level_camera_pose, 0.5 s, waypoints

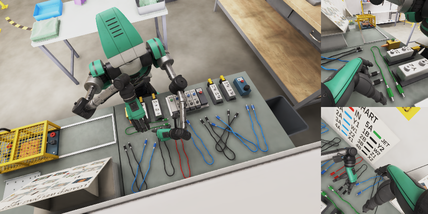R -153 702 298, 0 100 0, 41 0 -91, 96, tips 15 -12 123, 21 106 124, 4 106 125, -13 107 122, -28 104 102. L -83 948 324, -14 84 52, 97 1 25, 70, tips 16 11 123, 15 -105 124, 7 -43 74, -10 -40 66, -21 -39 60. Base. Camera 992, -8 89 45, 100 9 0
R462675324500600500541500409096t500500500i500500500m500500500r500500500l500500500 L479737331486584552597501525070t500500500i500500500m500500500r500500500l500500500 B500500500

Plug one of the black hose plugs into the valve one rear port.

L479739331485583554597501526053t499485501i500512501m500499500r499500500
